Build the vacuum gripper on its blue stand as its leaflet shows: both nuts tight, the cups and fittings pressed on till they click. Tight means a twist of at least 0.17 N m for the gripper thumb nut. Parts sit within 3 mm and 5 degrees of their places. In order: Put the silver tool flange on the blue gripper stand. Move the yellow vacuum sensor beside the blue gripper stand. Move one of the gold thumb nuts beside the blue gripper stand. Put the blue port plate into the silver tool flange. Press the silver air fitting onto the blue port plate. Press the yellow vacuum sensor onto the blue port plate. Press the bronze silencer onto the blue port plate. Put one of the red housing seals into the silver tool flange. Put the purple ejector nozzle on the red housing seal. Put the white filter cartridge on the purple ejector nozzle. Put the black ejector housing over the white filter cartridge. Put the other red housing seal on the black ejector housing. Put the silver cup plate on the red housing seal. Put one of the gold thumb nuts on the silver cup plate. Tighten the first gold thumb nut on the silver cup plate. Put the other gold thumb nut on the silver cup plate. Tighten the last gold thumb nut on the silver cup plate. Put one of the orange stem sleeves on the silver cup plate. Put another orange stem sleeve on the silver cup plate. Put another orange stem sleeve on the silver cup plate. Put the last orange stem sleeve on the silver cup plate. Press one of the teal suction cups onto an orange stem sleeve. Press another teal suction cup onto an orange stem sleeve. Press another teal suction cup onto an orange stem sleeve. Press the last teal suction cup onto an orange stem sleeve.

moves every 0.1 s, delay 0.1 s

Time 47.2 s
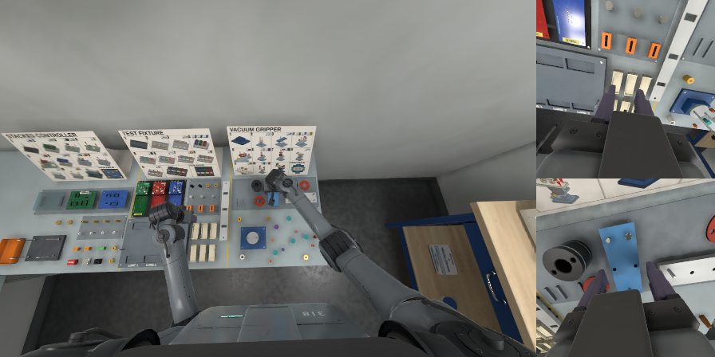C571 R506740312500600500600500502071e551648243 L409712272500600501600500503036e446652188

R500504500
R500510500
R500514499
R499512500
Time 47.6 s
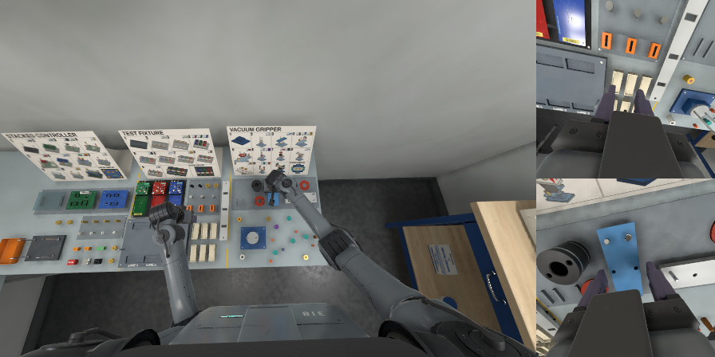C571 R506744312500600500600500502071e550647245 L409712272500600501600500503036e446652188

R500508500
hold
hold
R500500500500500500473
